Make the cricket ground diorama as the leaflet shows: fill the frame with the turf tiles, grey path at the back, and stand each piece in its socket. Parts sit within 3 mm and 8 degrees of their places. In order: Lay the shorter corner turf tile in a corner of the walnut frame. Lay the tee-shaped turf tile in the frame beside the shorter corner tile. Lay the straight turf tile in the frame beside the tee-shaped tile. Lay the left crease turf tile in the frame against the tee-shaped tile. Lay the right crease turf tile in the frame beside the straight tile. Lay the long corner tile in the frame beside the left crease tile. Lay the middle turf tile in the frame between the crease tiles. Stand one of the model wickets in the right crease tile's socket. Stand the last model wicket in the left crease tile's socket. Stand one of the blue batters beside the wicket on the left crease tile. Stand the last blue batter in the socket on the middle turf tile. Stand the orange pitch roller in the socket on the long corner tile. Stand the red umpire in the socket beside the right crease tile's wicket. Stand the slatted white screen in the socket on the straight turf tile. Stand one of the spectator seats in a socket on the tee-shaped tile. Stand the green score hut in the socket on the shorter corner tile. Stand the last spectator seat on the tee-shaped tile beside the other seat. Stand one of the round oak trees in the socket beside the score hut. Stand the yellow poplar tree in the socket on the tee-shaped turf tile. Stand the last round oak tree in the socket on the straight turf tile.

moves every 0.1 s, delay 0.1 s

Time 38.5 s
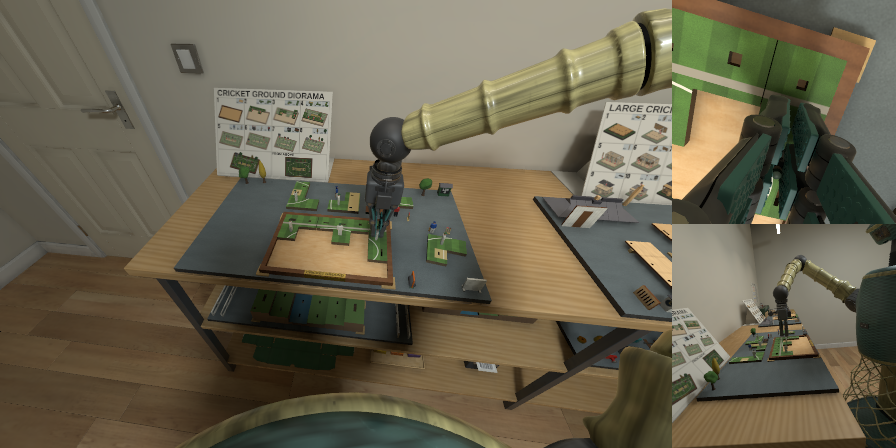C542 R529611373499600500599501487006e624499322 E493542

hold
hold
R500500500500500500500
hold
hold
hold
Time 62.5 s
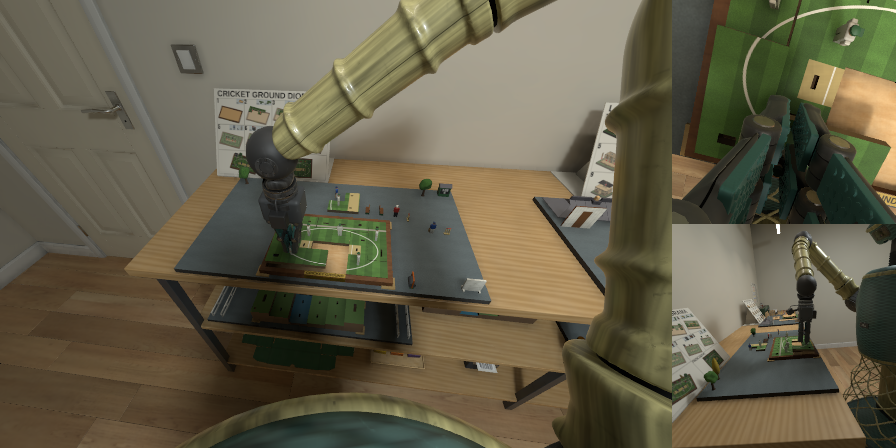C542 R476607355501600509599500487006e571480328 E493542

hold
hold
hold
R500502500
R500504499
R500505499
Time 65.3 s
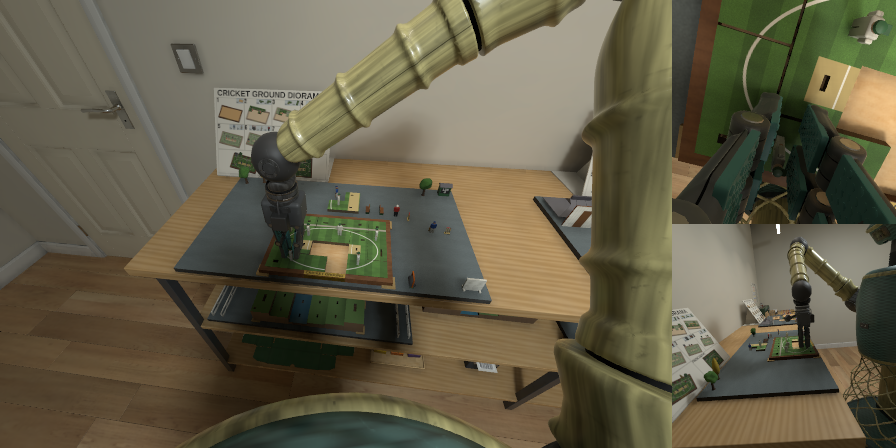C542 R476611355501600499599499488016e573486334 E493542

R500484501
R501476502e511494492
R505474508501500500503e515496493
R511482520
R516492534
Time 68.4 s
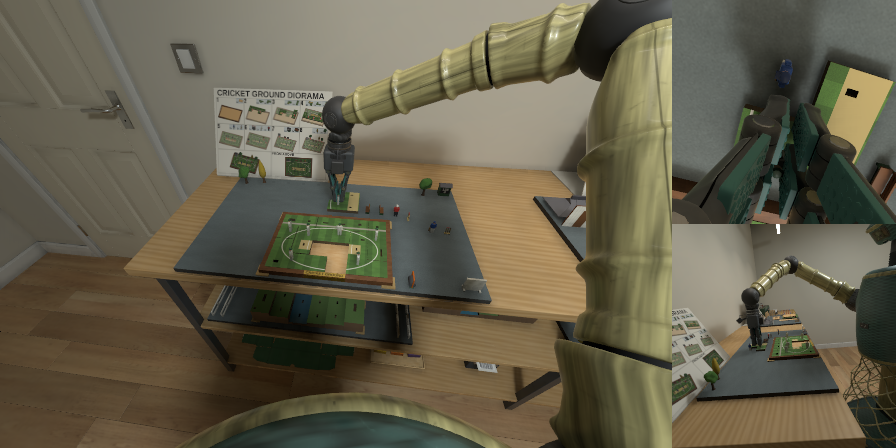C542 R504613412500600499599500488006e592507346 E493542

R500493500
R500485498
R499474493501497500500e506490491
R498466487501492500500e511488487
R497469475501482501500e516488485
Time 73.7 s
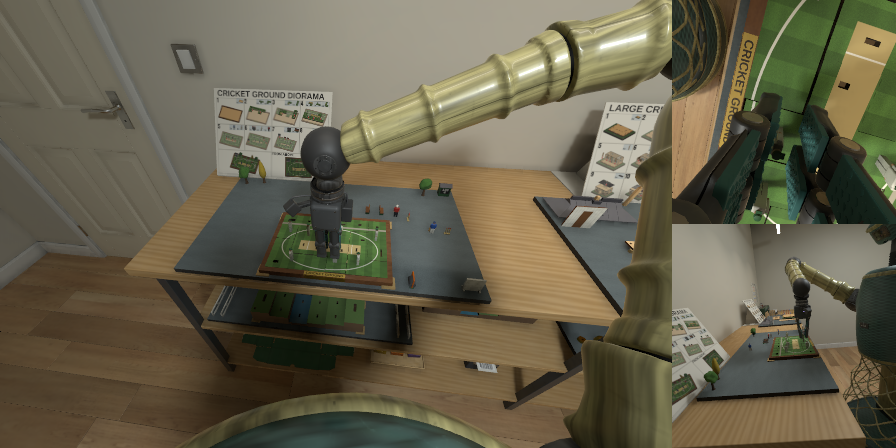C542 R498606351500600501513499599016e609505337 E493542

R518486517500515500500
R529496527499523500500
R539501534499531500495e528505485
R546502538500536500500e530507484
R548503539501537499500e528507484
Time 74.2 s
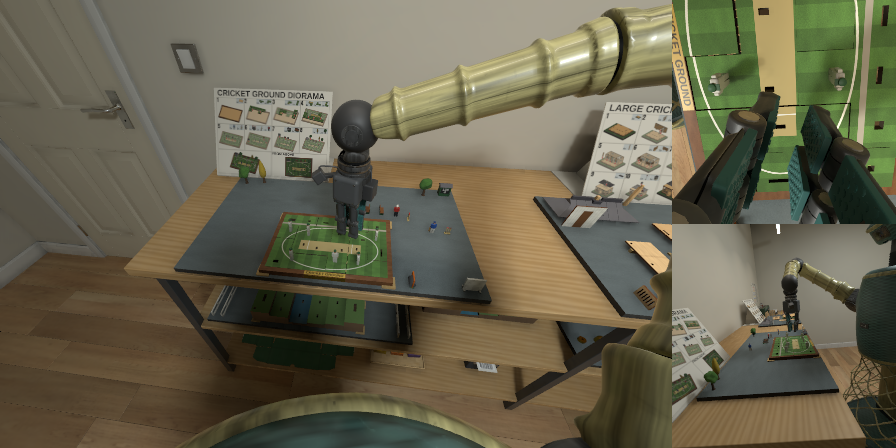C542 R513600364500600499551501586016e620504329 E493542

R548504541501538499500e524506485
R547505541500538499500e520504486
R548504539500538499500e517504488
R549505538501538499500e515504489
R545505535501535499500e512504491
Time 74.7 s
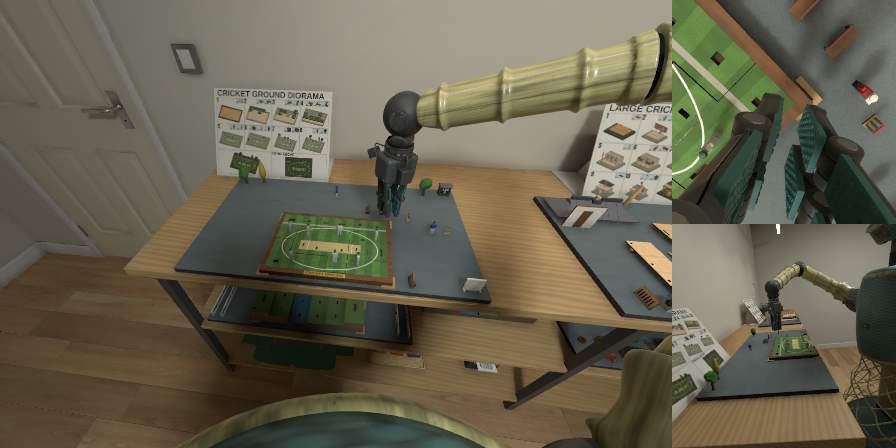C542 R542603388500600499597501525014e635509320 E493542

R539504531501531499500e508503494
R529508524500523499500e504503498
R517515515500514499500e501504503
R508517508501507499500e499505505
R503513503501503499500
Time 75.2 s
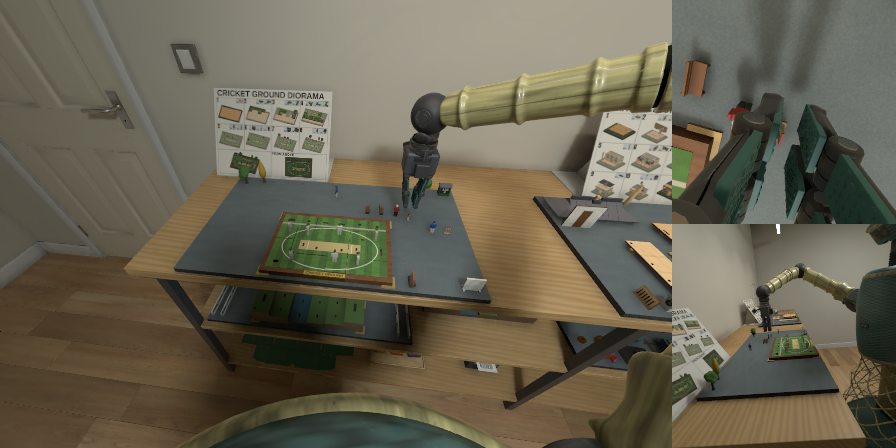C542 R555609398500600499599500488014e637512320 E493542

R500507500
R499503500
hold
hold
hold
R499503499
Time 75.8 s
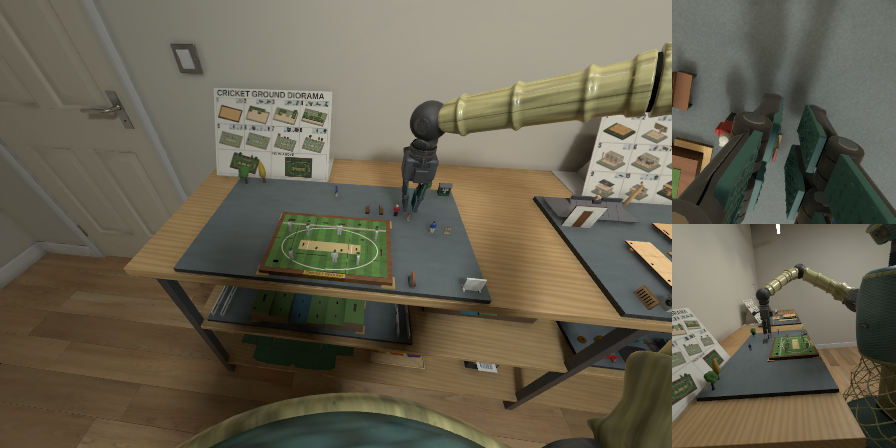C542 R556611399500600500599500488014e637512321 E493542

R499507499
R500510500
R500510500
R500509500
R499506499500500500486
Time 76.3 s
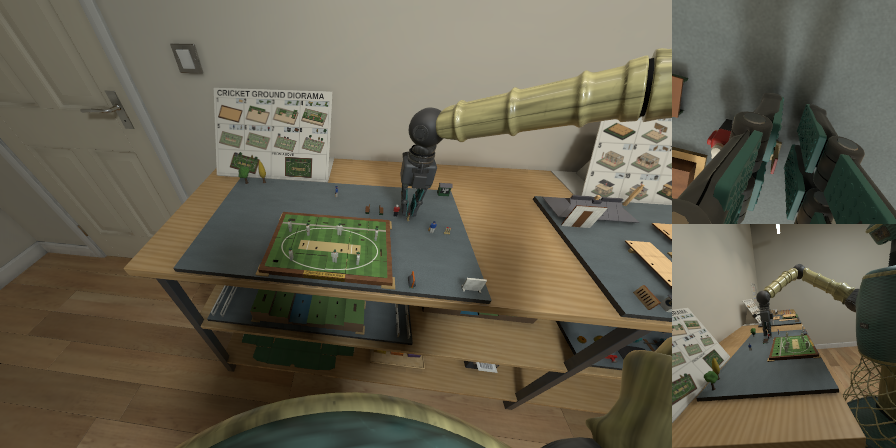C542 R556615399500600500599500488014e636513322 E493542

R499503499
hold
hold
R500498500
R500493500e503501498
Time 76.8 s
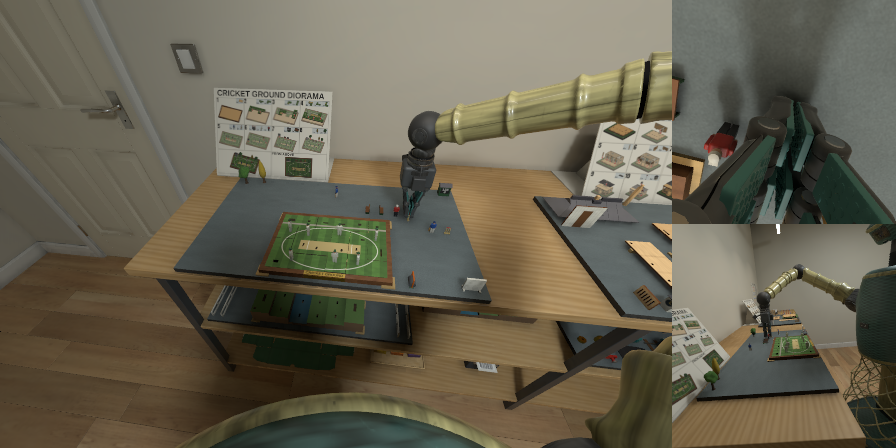C542 R556617399500600500599500488002e636513322 E493542

R499485498
R496475496
R491468492
R480472483e496486492
R468479473e491486496
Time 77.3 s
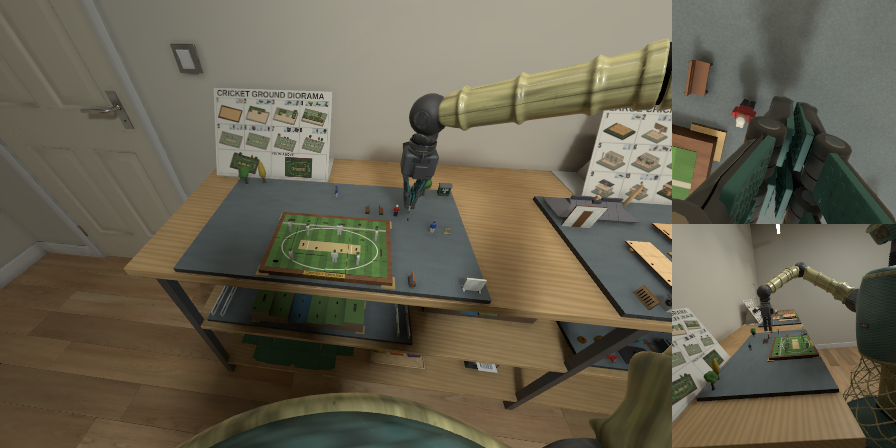C542 R551604395500600500599500488002e636508318 E493542

R460484467e485482499
R455485463e481479500
R453485461e479479500
R454487461e477479500
R458494465e476482504
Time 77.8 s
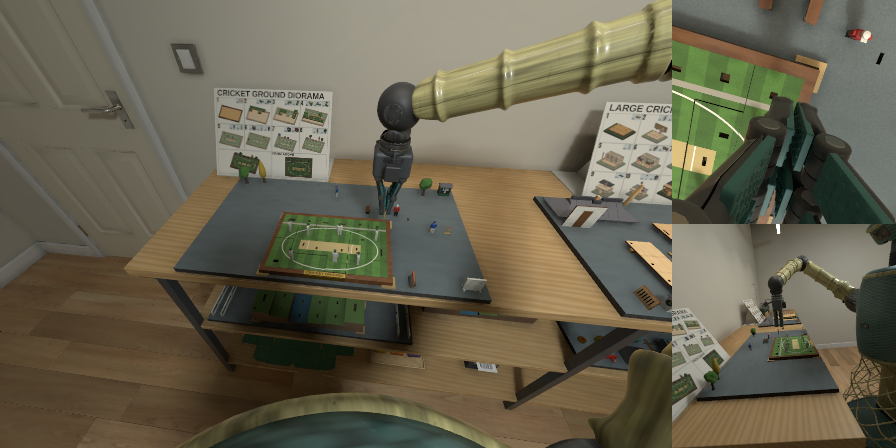C542 R528596375501600500599499488002e625497318 E493542

R463503472e476487508
R472516481e480495511
R483525488e485502513
R492525493
R497520498
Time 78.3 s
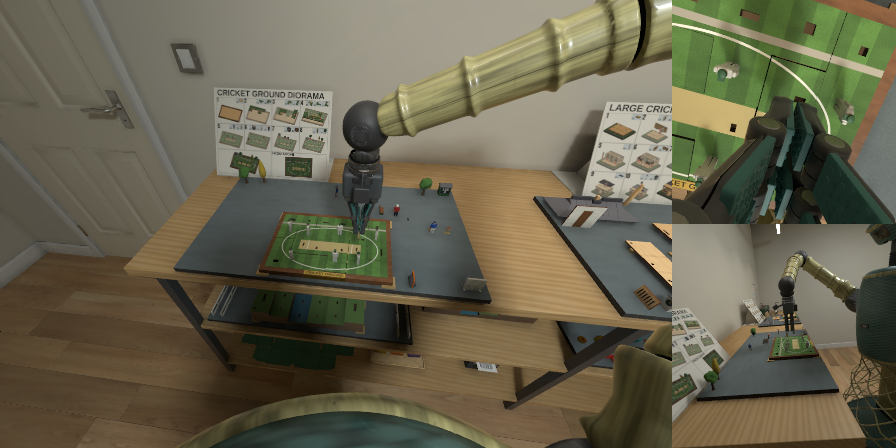C542 R516604365501600500599499488002e615494323 E493542

R499514499
R499510499
hold
R500502500
R500500500
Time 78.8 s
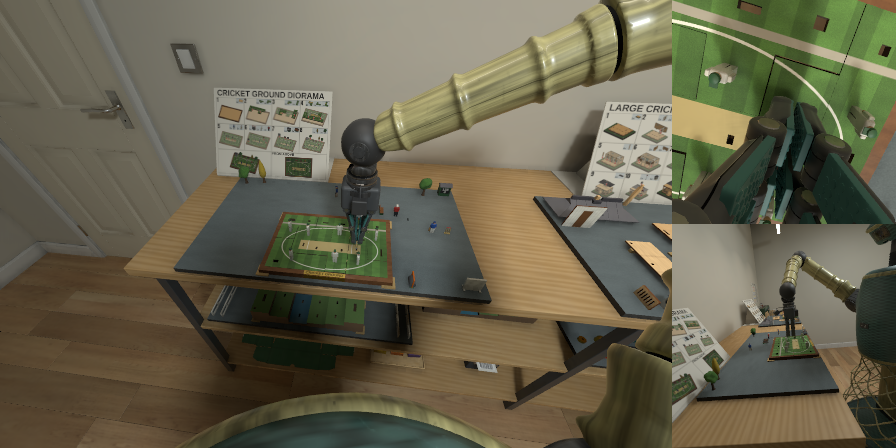C542 R515609365500600500599500488002e613495325 E493542

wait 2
R500501499
R501503499
R500505500
R499505501
R500505501e501504504
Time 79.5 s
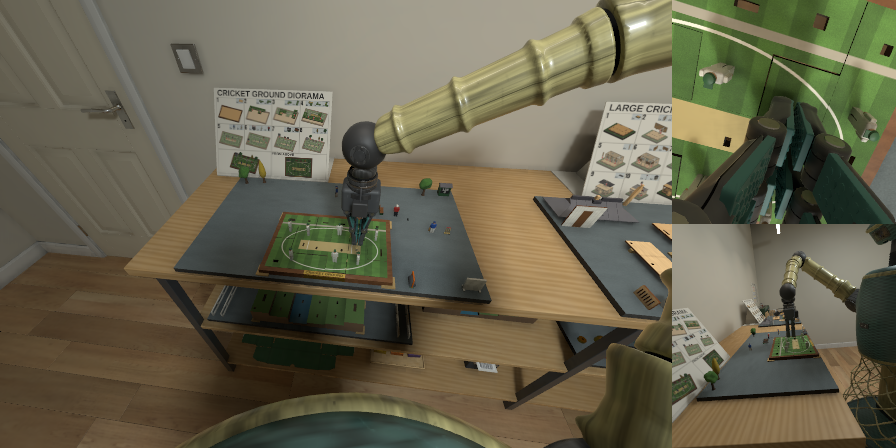C542 R516611365500600500599499488002e613495326 E493542

R500504500
R500503500
R500503500
R500504500
R500504500
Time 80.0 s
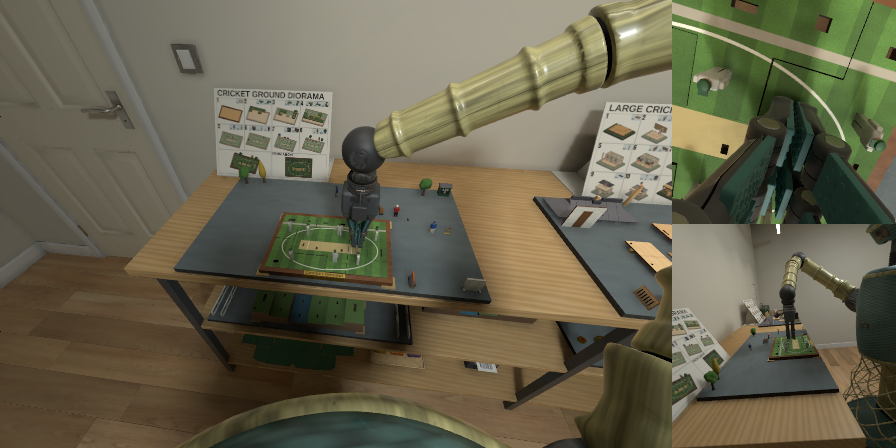C542 R516613365500600500599500488002e613496327 E493542

R500503500
hold
hold
R500500500
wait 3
R500500500500500500514
R500500500500500500506
hold
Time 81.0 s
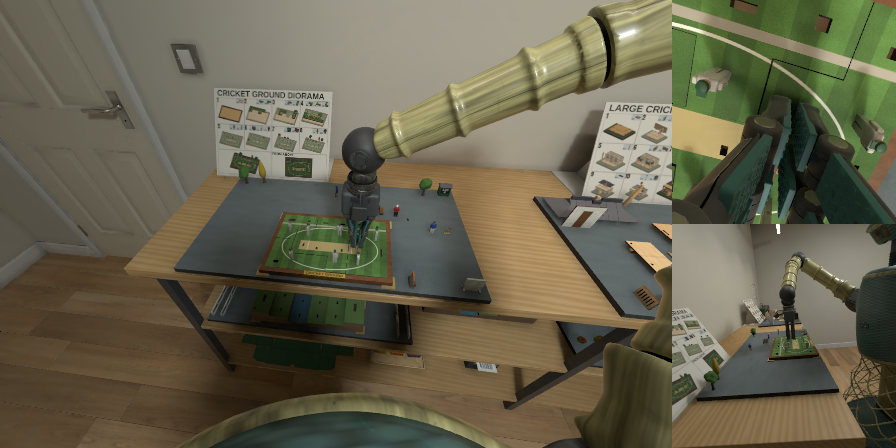C542 R516613365500600500599500488017e613496327 E493542

hold
R499498500
R500492500
R502484500
R507474500e514495486
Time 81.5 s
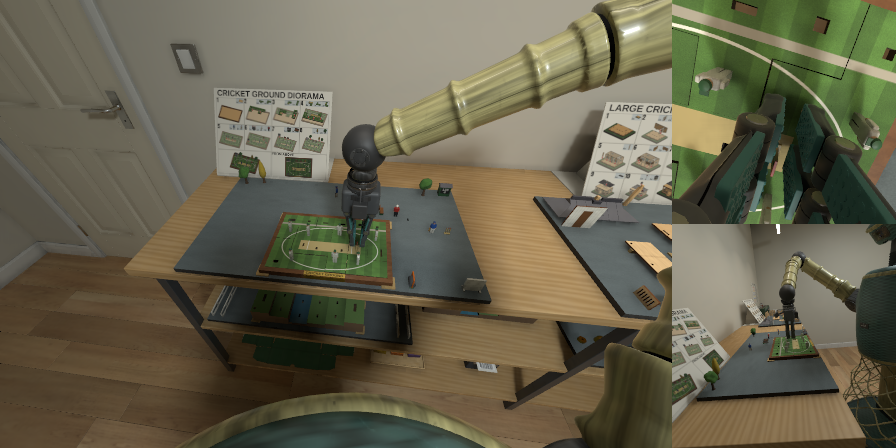C542 R516610365500600500599500487012e614495325 E493542

R517472503500500500513e523499482
R533481508500500500500e533506480
R546491513e540513479
R555496516e543518477
R559498518e544521476
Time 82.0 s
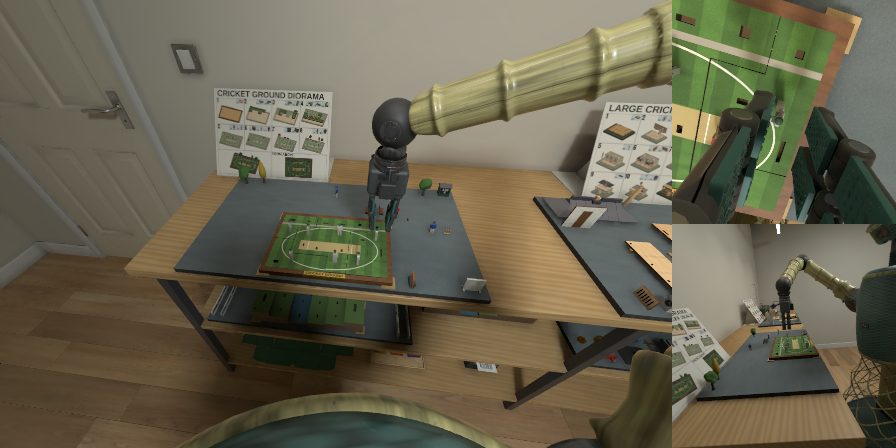C542 R532601369500600500599500488025e627498317 E493542

R561499518e542523475
R561499518e539524475
R561500517e536525475
R557501516e531524478
R549507514e525522483
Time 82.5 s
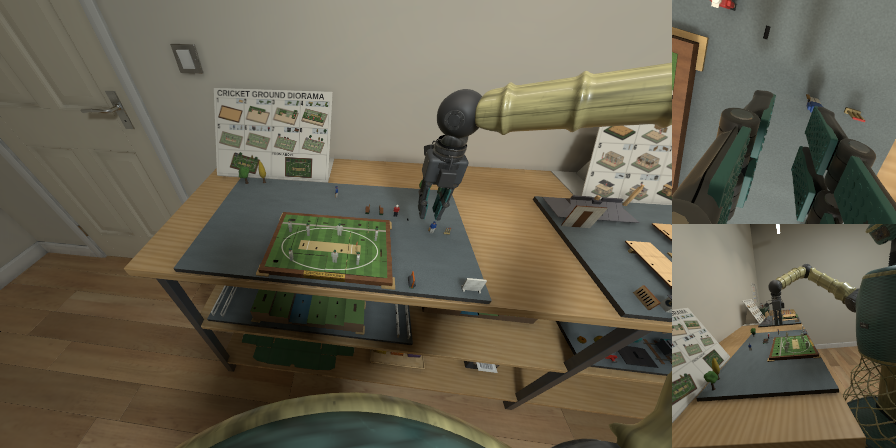C542 R568601380499600500599501488025e654514301 E493542

R537514511e517518490
R522521507
R511522502
R504517500
R500509499
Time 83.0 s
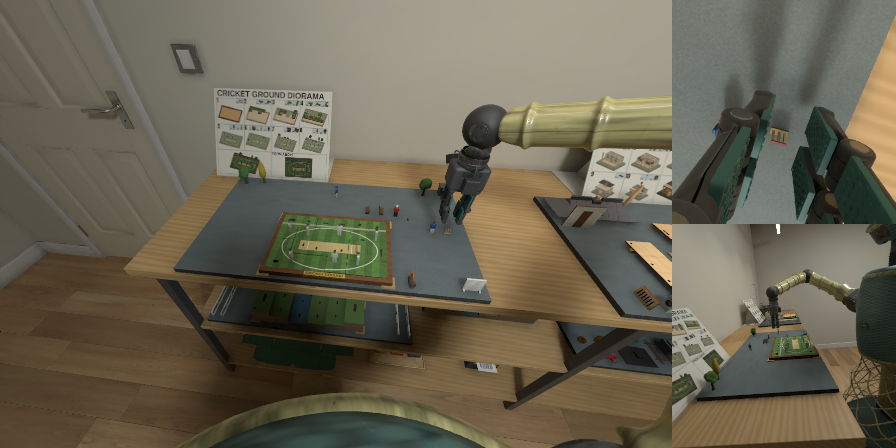C542 R580610383500600500599500488025e659521298 E493542

R499503500
hold
hold
R499504500
R499508500
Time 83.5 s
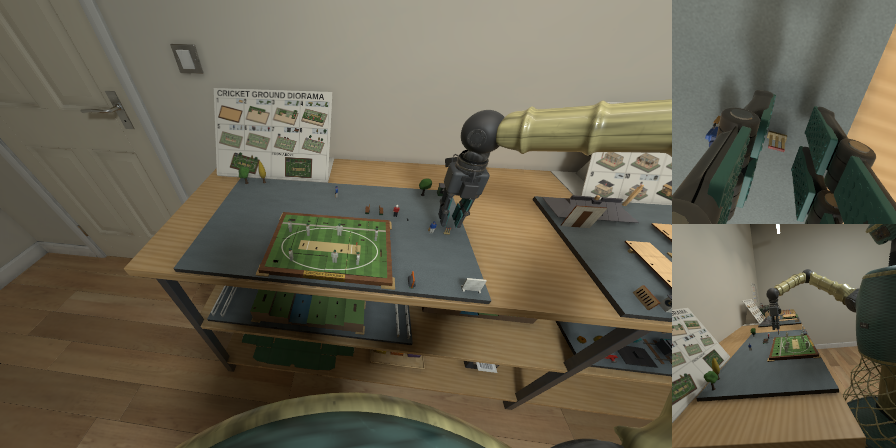C542 R579612383500600500599500488025e659521299 E493542

R499510500
R500510500e502506503
R500509500
R500507500500500500475
hold
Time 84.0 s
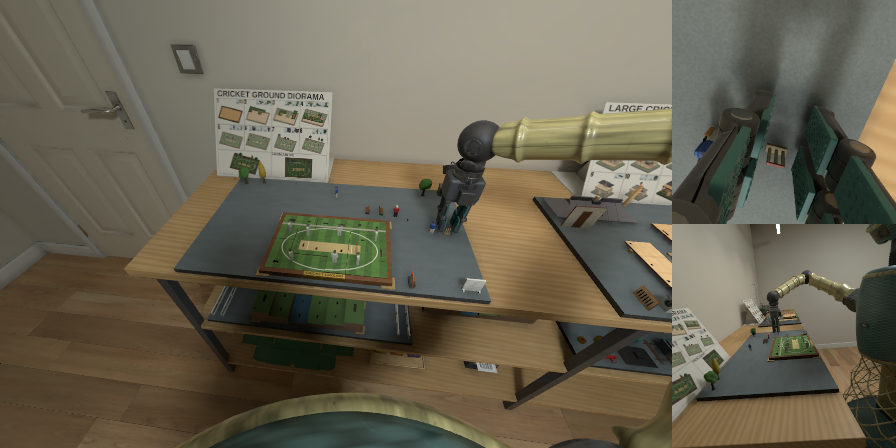C542 R579617383500600500599500488025e659523300 E493542

hold
hold
R500499500
R500493500
R499485500
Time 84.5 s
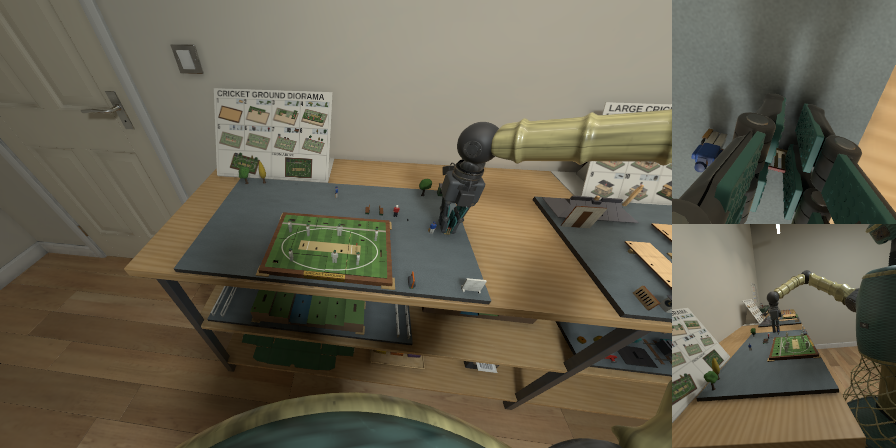C542 R580616383500600500599500488011e659522300 E493542

R497473500500498500500
R493464499500496500500e498490493
R482463496500492500500e493487498
R470469493500487500500e486483506
R456480491500481499500e479480516
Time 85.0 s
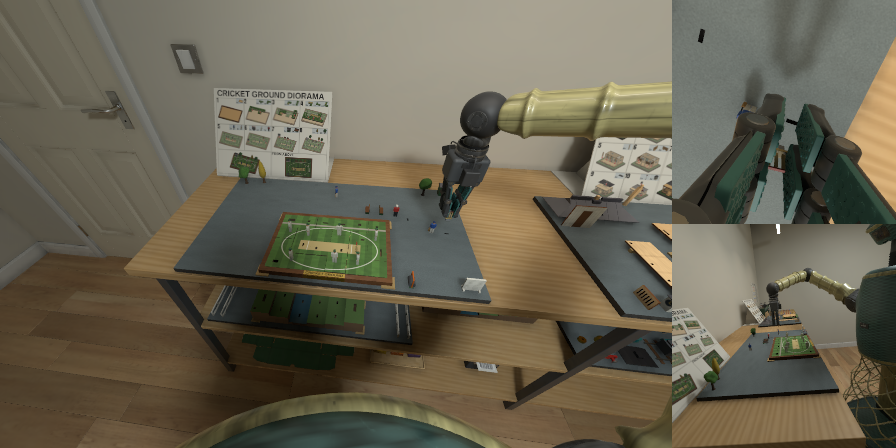C542 R572599382500600500600500500011e656516299 E493542

R445491490499476500500e473481524
R439498490499474500500e468483529
R437501489500474501500e465485531
R437501488500473501500e464486531
R438500488500473501500e463488530
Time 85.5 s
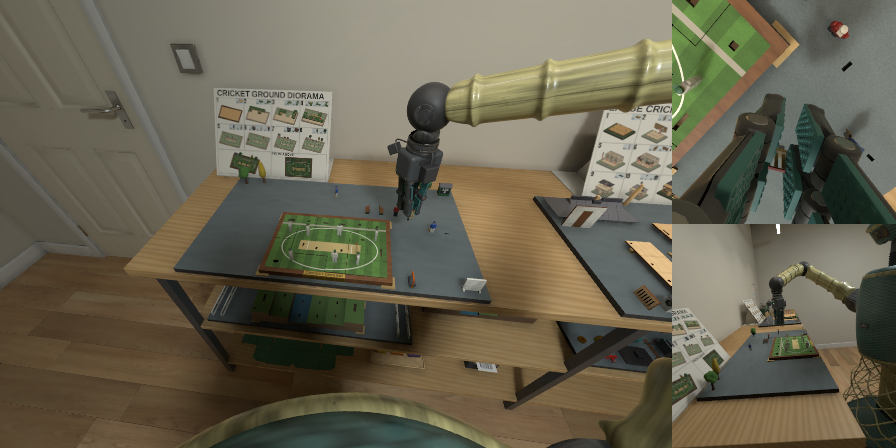C542 R544597377501600500591499541011e642507311 E493542

R439500489500473501500e461491530
R440500490500474501500e460493529
R439500490499473501500e457495530
R438501490499473501500e455497530
R437501489500473501500e454498528
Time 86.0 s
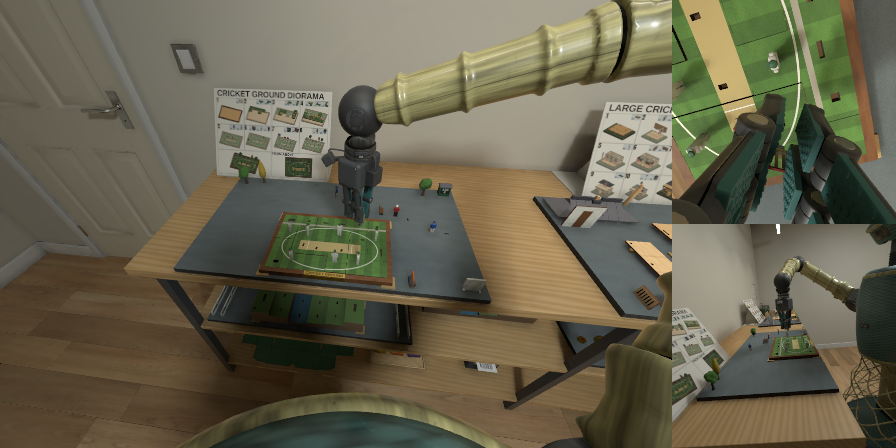C542 R511597371502600500560499580011e619501327 E493542

R439501487500474502500e454500525
R444502489500476501500e456502523
R450505493500478501500e460505522
R462513495500483501500e469509519
R476520497500489501500
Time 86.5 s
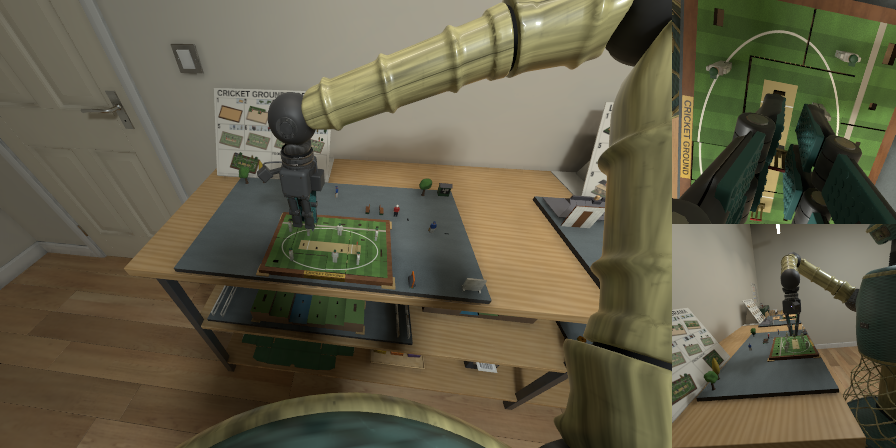C542 R480600365501600500517500599011e591502343 E493542

R488522498500495501500
R495518500
R499514500
R501510500
hold
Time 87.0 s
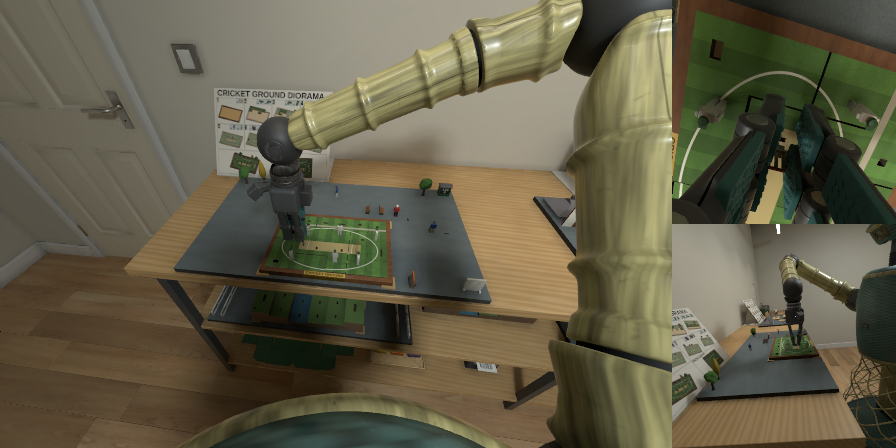C542 R476608365501600500513500599011e586505346 E493542

hold
hold
R500500500
hold
hold
R500500500
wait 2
R500501500
R500502501
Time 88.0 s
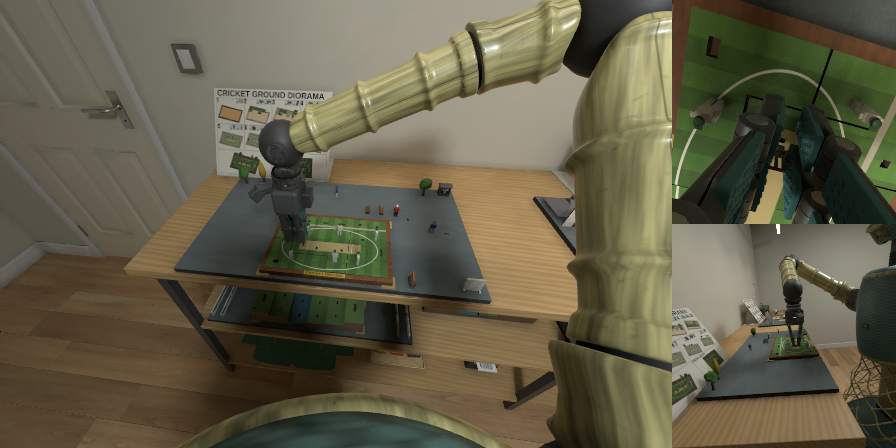C542 R477609365500600500513500599011e586505346 E493542

R499503501
R498504500e499504503
R498505499e500505504
R500504500e500503502
R500504500
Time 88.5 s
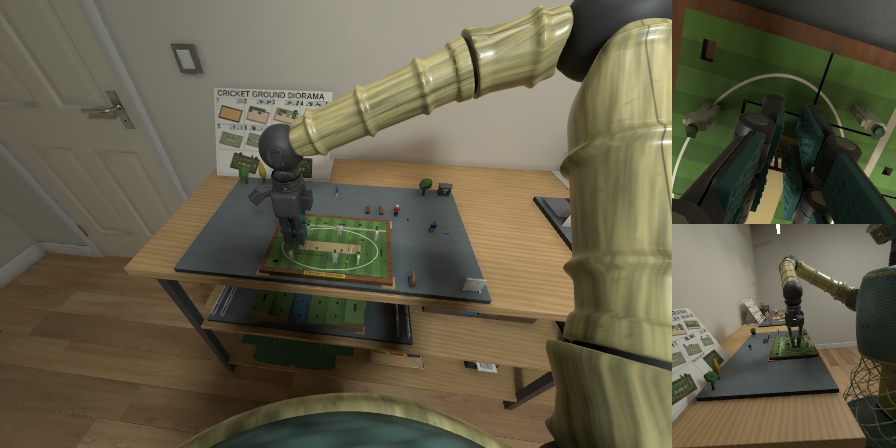C542 R476611365500600500513500599011e586507348 E493542

R500504500
R500504500
R500504500
R500504500
hold
